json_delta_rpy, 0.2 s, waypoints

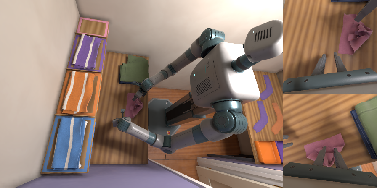R 448 -43 83, 23 9 -97, -50 -85 -19, 34. L 565 144 77, 8 -31 -95, -97 -23 -1, 34. Base. Camera 584 338 1202, -16 -35 -92, -98 -1 17

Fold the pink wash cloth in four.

{"right": {"position": {"x": 11.6, "y": -14.2, "z": 0.2}, "rotation": {"roll": 3.6, "pitch": 1.7, "yaw": -8.5}}, "left": {"position": {"x": -10.6, "y": -8.4, "z": -3.9}, "rotation": {"roll": 0.4, "pitch": 0.2, "yaw": -3.5}}, "base": {"forward": 0.0, "left": 0.1, "turn_left": 0.0}}
